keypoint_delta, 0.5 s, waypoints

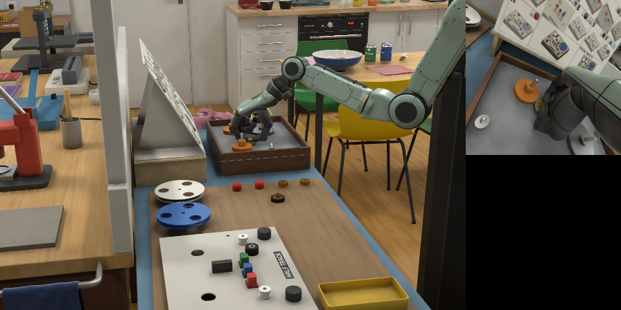R 38 598 1775, -5 100 1, -98 -5 20, 3, tips 22 39 129, 24 71 131, 8 52 89, -13 48 80. Base. Camera 656, -1 34 94, 100 2 0

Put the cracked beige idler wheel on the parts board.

R500501500496500501505501499t501508496i502491495m501500496r500500495 B500500500
